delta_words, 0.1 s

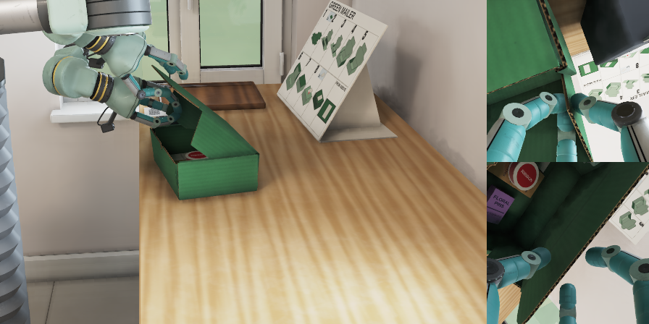R -138 359 1453, 71 56 42, 48 -83 29, 40, tips 0 -28 147, 25 14 147, -24 14 147. L -146 465 1587, 86 40 32, -40 13 91, 0, tips 0 11 147, 7 -2 146, -4 -4 146. Base. Camera 1355, 0 34 94, 100 0 0

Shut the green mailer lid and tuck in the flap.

R left 2 down 4 near 1 tipaway 0 close 9t500506500i496497500m505497500 L right 0t500488494i486506491m512509491 B500500500
